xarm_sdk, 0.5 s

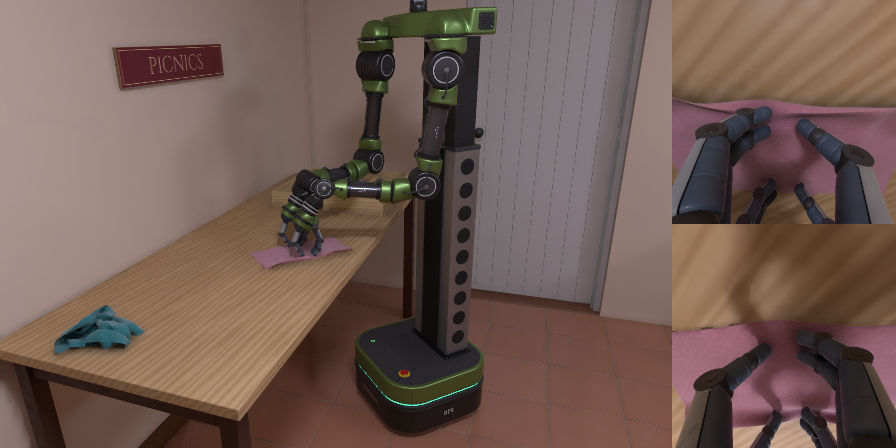R 517 -68 20, 0 0 -100, -100 -6 0, 27, tips 0 -23 145, 12 21 147, -12 22 147. L 510 52 23, 0 0 -100, 100 -5 0, 27, tips 0 23 145, 12 -21 147, -12 -21 146. Base. Camera 1087 1612 726, -38 -86 -34, -91 41 -3
right.set_servo_cartesian([517.3, -67.7, 19.8, -179.9, -0.1, -86.6])
right.set_gripper_position(182)
right.move_thumb(0.0, -22.6, 145.4)
right.move_index(11.5, 21.4, 146.6)
right.move_middle(-11.5, 21.6, 146.8)
left.set_servo_cartesian([510.2, 52.3, 22.9, -179.9, 0.2, 86.9])
left.set_gripper_position(181)
left.move_thumb(0.0, 22.7, 145.5)
left.move_index(11.5, -21.3, 146.9)
left.move_middle(-11.5, -21.2, 146.5)
base.move(0.0, 0.0, 0.0)

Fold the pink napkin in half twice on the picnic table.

right.set_servo_cartesian([516.8, -67.9, 13.3, -179.9, -0.1, -86.6])
right.set_gripper_position(179)
right.move_thumb(0.0, -23.1, 145.5)
right.move_index(11.5, 21.4, 146.7)
right.move_middle(-11.5, 20.6, 146.7)
left.set_servo_cartesian([510.6, 52.6, 14.9, -179.9, 0.2, 86.9])
left.set_gripper_position(183)
left.move_thumb(0.0, 23.3, 145.1)
left.move_index(11.5, -21.7, 146.4)
left.move_middle(-11.5, -21.5, 146.5)
base.move(0.0, -0.3, 0.0)
